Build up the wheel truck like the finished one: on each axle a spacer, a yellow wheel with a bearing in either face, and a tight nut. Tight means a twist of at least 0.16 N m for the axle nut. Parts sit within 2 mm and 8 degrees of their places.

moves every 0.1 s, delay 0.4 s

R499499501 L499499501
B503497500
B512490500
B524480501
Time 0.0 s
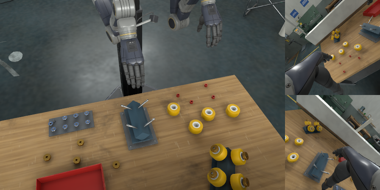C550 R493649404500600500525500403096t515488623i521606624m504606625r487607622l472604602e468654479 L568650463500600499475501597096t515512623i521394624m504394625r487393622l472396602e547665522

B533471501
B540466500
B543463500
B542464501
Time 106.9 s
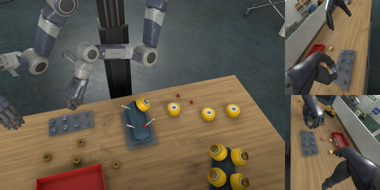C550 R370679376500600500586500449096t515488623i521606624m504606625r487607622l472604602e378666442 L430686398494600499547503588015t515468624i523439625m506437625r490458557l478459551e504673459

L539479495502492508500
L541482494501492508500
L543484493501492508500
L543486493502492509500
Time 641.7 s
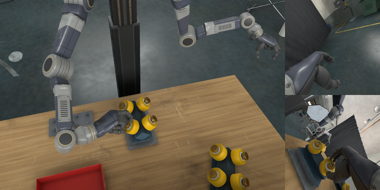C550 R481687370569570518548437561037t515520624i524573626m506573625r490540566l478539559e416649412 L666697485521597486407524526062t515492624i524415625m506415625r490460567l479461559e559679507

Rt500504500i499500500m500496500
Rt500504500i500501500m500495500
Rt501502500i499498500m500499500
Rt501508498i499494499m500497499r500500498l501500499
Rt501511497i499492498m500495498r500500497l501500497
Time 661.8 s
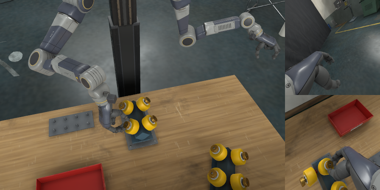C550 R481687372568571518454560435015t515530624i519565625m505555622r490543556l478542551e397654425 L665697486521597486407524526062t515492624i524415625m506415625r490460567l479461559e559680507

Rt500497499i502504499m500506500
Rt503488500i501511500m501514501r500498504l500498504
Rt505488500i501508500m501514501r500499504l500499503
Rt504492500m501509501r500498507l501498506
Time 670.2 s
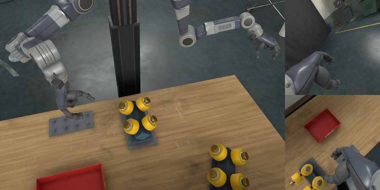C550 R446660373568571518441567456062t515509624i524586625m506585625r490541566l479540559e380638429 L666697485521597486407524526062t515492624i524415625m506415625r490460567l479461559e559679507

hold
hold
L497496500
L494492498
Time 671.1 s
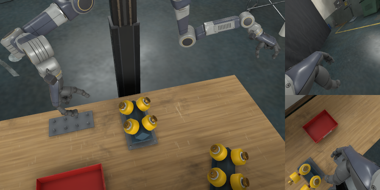C550 R443658374568571518441568456062t515508624i524586625m506585625r490541566l479540559e376634432 L664695484521597486407524526062t515492624i524415625m506415625r490460567l479461559e558680507

L470481486497507507500t500499500e500501494
L465482482497508507500t500499500i500501500
L461484478497509507500
L460485477497510508500t500494500i500503500m500502500r500500499
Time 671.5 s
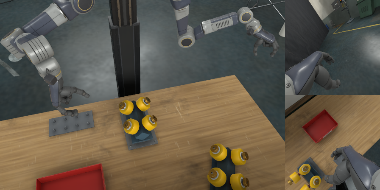C550 R443658374568571518441568456062t515508624i524586625m506585625r490541566l479540559e376634432 L656687480516597484407521531060t515491624i524416625m506415625r490460567l479461559e557680507

L460485478497510508500t500499500i500501500
L460486478497509508500t500494500i500503500m500503500
L459488477496509508500t500501500i500501500m500501500
L458489475496509508500
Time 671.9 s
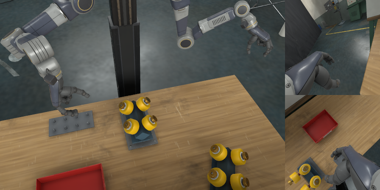C550 R443658374568571518441568456062t515508624i524586625m506585625r490541566l479540559e376634431 L639680471504598478410513542058t515490624i524417625m506416625r490460567l479461559e555681504

L456490474497509508500t500502500
L456492476497510509500
L457494480497510508500
L457494479497509508500
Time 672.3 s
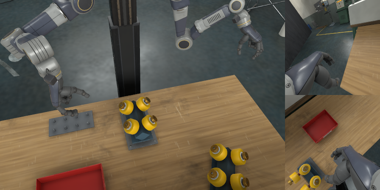C550 R443658374568571518441568456062t515508624i524586625m506585625r490541566l479540559e376634432 L623675462491596475415506552052t515486624i524419625m506419625r490460566l479461559e554681503

L457493477497509508500t500499500e495501500
L457494476497509508500i500501500m500501500
L457497476497508508500i500501500m500500501
L457498475497508507500t500495500i500503500m500502500
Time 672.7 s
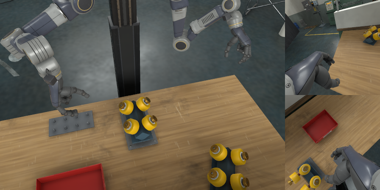C550 R443658374568571518441568456062t515508624i524586625m506585625r490541566l479540559e376634432 L603671451477593473423499564054t515487624i524419625m506419625r490460566l479461559e551682501

L458497475496508507500t500499500i500501500
L459499477496509507500t500495500i500503500m500503499
L459501477497508507500t500499500i500501500m501500500
L458501476497508507500t500501500i500500501m500500501
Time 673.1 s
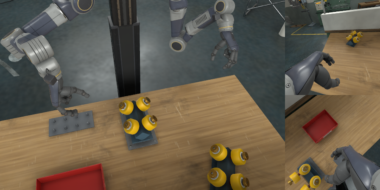C550 R443658374568571518441568456062t515508624i524586625m506585625r490541566l479540559e376634432 L583669440462589473432493573053t515487624i524420625m506419625r490460566l479461559e547683501

L457500476497508507500t500502500i500499500m500500501
L457501476497507506500m500501500
L458502477497507506500t500499500i500501500
L458504479497507506500t500499500i500501500m500501500
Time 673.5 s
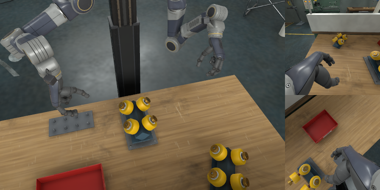C550 R442658374568571518441568456062t515508624i524586625m506585625r490541566l479540559e376634432 L564668429450583475443490582046t515483624i524422625m506421625r490460566l479461559e543683500

L459506480498506506500
L459508481498505505500
L461511482498504503500
L465512485498502502500
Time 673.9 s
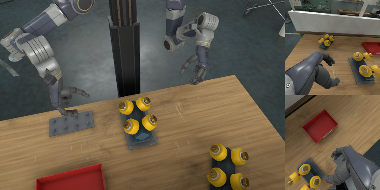C550 R442658374568571518441568456062t515508624i524586625m506585625r490541566l479540559e376634432 L541669416438576479456489589048t515484624i524422626m507422625r490460566l479461559e540684500

L469512487
L474512490
L479512492
L483511494
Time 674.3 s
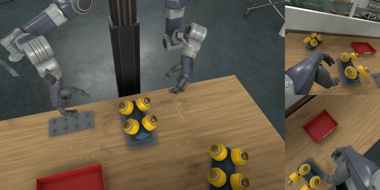C550 R442658374568571518441568456062t515508624i524586625m506585625r490541566l479540559e376634432 L525672409433572482463488592047t515484624i524422625m506422626r490460566l479461559e539684501

L487511497
L490510498
L492509499
L494507500
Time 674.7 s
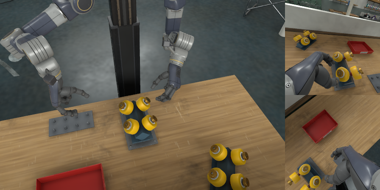C550 R442658374568571518441568456062t515508624i524586625m506585625r490541566l479540559e376634432 L511679403432571482463488592047t515484624i524422625m506422626r490460566l479461559e538684502

L495505500
L496505500
L497504500
L498502501
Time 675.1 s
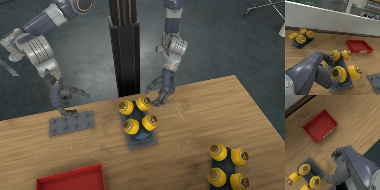C550 R442658374568571518441568456062t515508624i524586625m506585625r490541566l479540559e376634432 L507683402432571482463489592047t515484624i524422625m506422626r490460566l479461559e536684504

hold
hold
hold
hold
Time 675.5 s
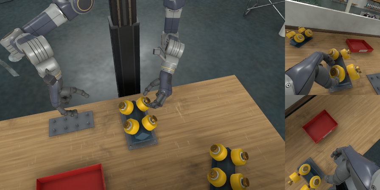C550 R442658374568571518441568456062t515508624i524586625m506585625r490541566l479540559e376634432 L505685401432571482463489592047t515484624i524422625m506422626r490460566l479461559e536684504

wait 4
L503499501
hold
hold
L501500502
hold
Lt500498500i500502500m500503500
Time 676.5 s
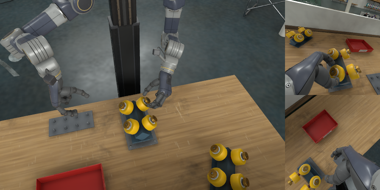C550 R442658374568571518441568456062t515508624i524586625m506585625r490541566l479540559e376634432 L505685401432571482463489592047t515484624i524422625m506422626r490460566l479461559e536684504

L500500502t500492499i500504500m500505499
L500501502t500498500i500502500m500502500
Lt501489498i500506499m500506498r500499499l500500499
L501501502t500502500i500499500m500499500r500500501l500500501
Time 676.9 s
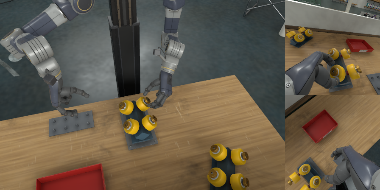C550 R442658374568571518441568456062t515508624i524586625m506585625r490541566l479540559e376634432 L505685401432571482463489592047t515484624i524422625m506422626r490460566l479461559e535683505

Li500499500r500500501
L500500502t499506501l500500501
L500500502
hold
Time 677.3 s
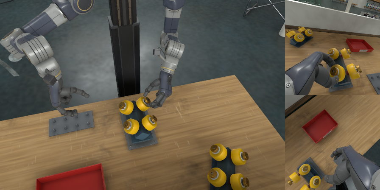C550 R442658374568571518441568456062t515508624i524586625m506585625r490541566l479540559e376634432 L505686402432571482463489592034t516476623i524427625m506428624r490460565l479461559e535683505

hold
hold
L500500501
hold
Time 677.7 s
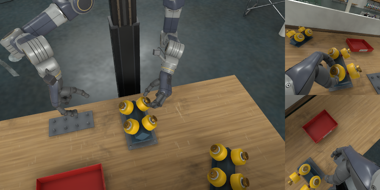C550 R442658374568571518441568456062t515508624i524586625m506585625r490541566l479540559e376634432 L505686402432571482463489592042t515482624i524425625m506425625r490460566l479461560e534683506

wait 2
Lt500494500i500505500m500505500
hold
Li500505500
Lt500496500i500505500m500505500
Lt500496500i500505500
Li500505500m500504500
Lt500496500i500505500m500505500
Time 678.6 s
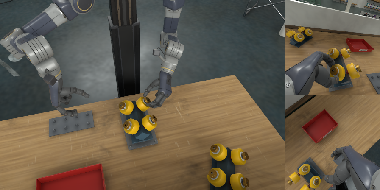C550 R442658374568571518441568456062t515508624i524586625m506585625r490541566l479540559e376634432 L505686402432571482463489592033t515477624i524429625m506429625r490460566l479461560e534683506

Lt500501500i500505500
L501500502499501500500t501492498i499503499m500503499r500500499l500500499
L500500502497504499500t502477493i498510497m499509496r500500497l500500497
L500500502494507498500t504464485i497516493m499515492
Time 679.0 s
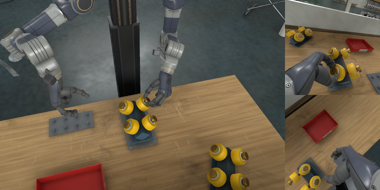C550 R442658374568571518441568456062t515508624i524586625m506585625r490541566l479540559e376634432 L505686402432571482463489592025t515474624i524435625m506433625r490460566l479461560e534683506

L501500502491509498500t504463484i498518493m499517492r500500497l501500497
L502500501490510498500t503463483i498520492m500518492r500500497l501499498
L502500501490510498500l501499498
L502500501489510497500r500500497l500500498
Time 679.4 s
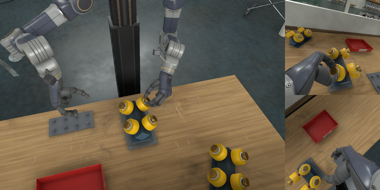C550 R442658374568571518441568456062t515508624i524586625m506585625r490541566l479540559e376634432 L505686402432571482467492594021t516472624i523436625m506435625r490460565l479461558e533683507

L501499501489510497500t499464484r500500497l500500498
L501499501491509498500
L501499502492508498500t495464483m499515493r500499497l500499498
L500499502494506499500
